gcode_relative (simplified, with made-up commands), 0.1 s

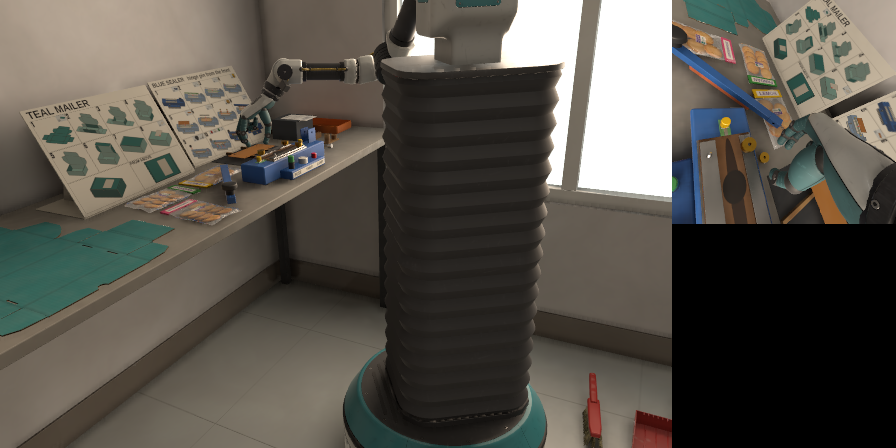R 464 -437 876, 0 0 -100, 99 14 0, 38, tips 15 20 124, 23 73 126, 6 73 125, -10 40 66, -22 40 59. Base. Camera 397 1229 1277, -9 -92 -38, -99 12 -5

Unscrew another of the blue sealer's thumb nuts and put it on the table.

G91 G1 X-8.2 Y-0.6 Z2.4 A0.0 B0.0 C-7.9 S37.6
